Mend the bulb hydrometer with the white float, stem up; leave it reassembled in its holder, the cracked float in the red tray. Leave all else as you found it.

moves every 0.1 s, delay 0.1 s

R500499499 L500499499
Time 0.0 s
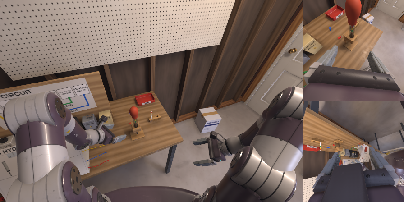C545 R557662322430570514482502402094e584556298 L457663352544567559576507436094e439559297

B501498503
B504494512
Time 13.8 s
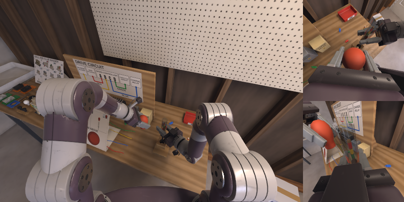C545 R515656361439515578579500562033e551581313 L496648357561576521533500406055e458551301

R499493500
hold
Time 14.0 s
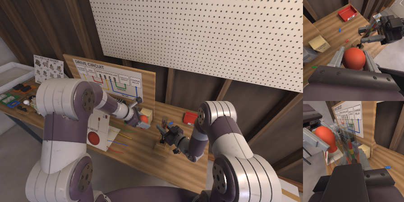C545 R515654361439515578579500562033e551577311 L496648357561576521533500406055e458551301

hold
R508498504500501496500
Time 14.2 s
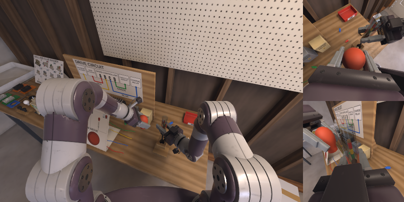C545 R515653361439514578578500562033e551577311 L496649357561576521533500406055e458551301

R517497509499502492500
R527497515498503488500
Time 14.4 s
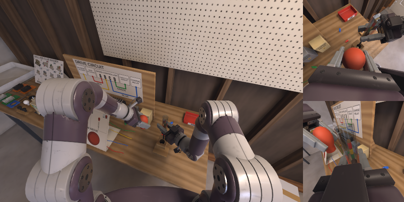C545 R517653362440517578579497561033e552577311 L496649357561576521533500406055e458551301

R533498519498504484500
R536499521498504482500
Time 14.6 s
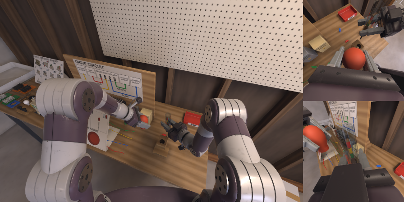C545 R523653366444524579580490560033e555573309 L496648357561576521533500406055e458551301

R537501521497505481500
R537504521497505481500
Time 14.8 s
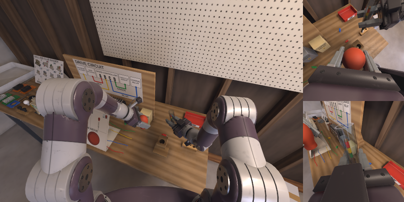C545 R531653371450532580579480558033e557569307 L496649357561576521533500406055e458551301

R538506521497505482500
R538508521497505482500
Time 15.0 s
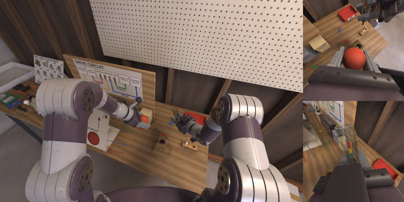C545 R539654376457540581578470556033e560567306 L496648357561576521533500406055e458551301

R538510521498505481500
R538513521498505481500
